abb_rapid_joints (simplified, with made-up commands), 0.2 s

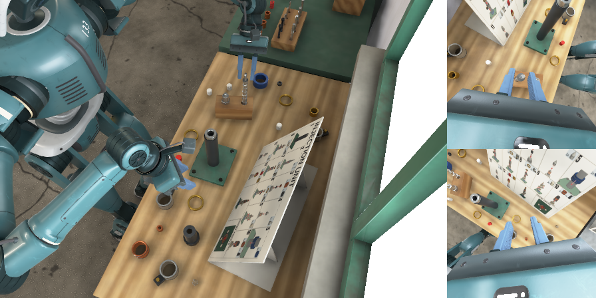R joints 87 52 -72 117 -93 81 20, 456 -144 305, 30 30 -91, 71 -71 0, 38. L joints 70 74 -75 100 -67 66 -59, 454 291 197, 12 -56 -82, -98 -21 0, 28. Torso joints 405. Base. Camera 682 -443 1032, -20 47 -86, 93 36 -2
T_ROB_R: MoveAbsJ [87.3,52.1,-72.5,117.2,-92.9,80.9,20.1], v10, fine, tool0;
T_ROB_R: g_MoveTo 37.5;
T_ROB_L: MoveAbsJ [70.0,73.7,-75.4,100.3,-66.6,66.1,-59.1], v10, fine, tool0;
T_ROB_L: g_MoveTo 27.9;
Set_torso [404.7];
Set_base [0.0,0.0,0.0];

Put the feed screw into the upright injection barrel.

T_ROB_L: g_MoveTo 0.0;
Set_base [-0.2,-0.1,0.0];
